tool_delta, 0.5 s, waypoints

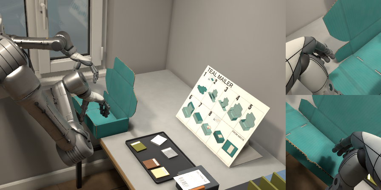R -155 949 1448, -7 100 -1, 79 6 61, 96, tips 9 -5 134, 25 107 135, 7 107 135, -11 107 132. L -227 924 1729, 5 96 -27, -98 0 -20, 85, tips 10 0 134, 25 -101 135, 7 -102 135, -11 -102 132. Base. Camera 1775, 4 50 87, 100 -8 0

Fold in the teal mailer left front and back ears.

R499506572509508496499t500501500i500500500m500500500r500499500 L463447548506512472499t500498500i500502500m500501500r500501500 B500500500
